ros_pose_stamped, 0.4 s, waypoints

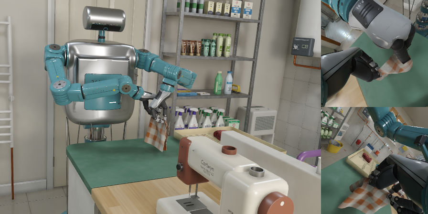R 402 181 1034, -1 36 -93, -2 93 36, 0, tips 14 33 124, 21 45 124, 4 46 125. L 492 173 1029, -1 36 -93, -2 93 36, 1, tips 15 -33 124, 21 -49 125, 5 -50 125. Base. Camera 1838 -492 1417, -88 43 -21, 42 90 7
right_pose: {position: {x: 0.4025, y: 0.1808, z: 1.0337}, orientation: {x: 0.010, y: -0.983, z: -0.181, w: 0.002}}
right_gripper: {position: 0.0000}
right_thumb: {thumb_x: 0.0139, thumb_y: 0.0328, thumb_z: 0.1241}
right_index: {index_x: 0.0210, index_y: 0.0454, index_z: 0.1239}
right_middle: {middle_x: 0.0045, middle_y: 0.0463, middle_z: 0.1254}
left_pose: {position: {x: 0.4920, y: 0.1726, z: 1.0288}, orientation: {x: 0.011, y: -0.983, z: -0.182, w: 0.002}}
left_gripper: {position: 0.0014}
left_thumb: {thumb_x: 0.0150, thumb_y: -0.0331, thumb_z: 0.1244}
left_index: {index_x: 0.0208, index_y: -0.0491, index_z: 0.1251}
left_middle: {middle_x: 0.0047, middle_y: -0.0498, middle_z: 0.1250}
base: {forward: 0.0000, left: 0.0000, turn_left: 0.000}

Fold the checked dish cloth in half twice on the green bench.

right_pose: {position: {x: 0.4009, y: 0.1842, z: 1.0282}, orientation: {x: 0.010, y: -0.957, z: -0.289, w: 0.004}}
right_gripper: {position: 0.0001}
right_thumb: {thumb_x: 0.0156, thumb_y: 0.0435, thumb_z: 0.1213}
right_index: {index_x: 0.0206, index_y: 0.0393, index_z: 0.1217}
right_middle: {middle_x: 0.0044, middle_y: 0.0437, middle_z: 0.1235}
left_pose: {position: {x: 0.4910, y: 0.1775, z: 1.0203}, orientation: {x: 0.010, y: -0.956, z: -0.292, w: 0.005}}
left_gripper: {position: 0.0000}
left_thumb: {thumb_x: 0.0167, thumb_y: -0.0506, thumb_z: 0.1185}
left_index: {index_x: 0.0197, index_y: -0.0379, index_z: 0.1201}
left_middle: {middle_x: 0.0045, middle_y: -0.0447, middle_z: 0.1225}
